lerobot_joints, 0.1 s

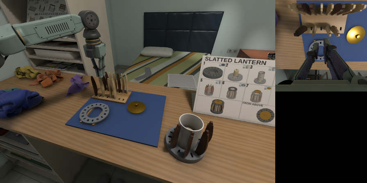R joints -43 110 85 82 70 97 -35, 785 -8 974, 0 0 -100, -11 -99 1, 13. Torso joints 618. Base. Camera 232 -313 1265, 81 16 -57, 17 -98 -2
{"j1.pos": -42.8, "j2.pos": 110.4, "j3.pos": 85.4, "j4.pos": 82.0, "j5.pos": 69.9, "j6.pos": 97.1, "j7.pos": -35.1, "grip.pos": 10, "t1.pos": 617.7, "forward.pos": 0.0, "left.pos": 0.0, "turn_left.pos": 0.0}

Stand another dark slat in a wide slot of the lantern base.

{"j1.pos": -44.1, "j2.pos": 109.3, "j3.pos": 86.8, "j4.pos": 76.5, "j5.pos": 72.0, "j6.pos": 97.6, "j7.pos": -28.1, "grip.pos": 10, "t1.pos": 617.7, "forward.pos": -0.2, "left.pos": 0.0, "turn_left.pos": 0.0}
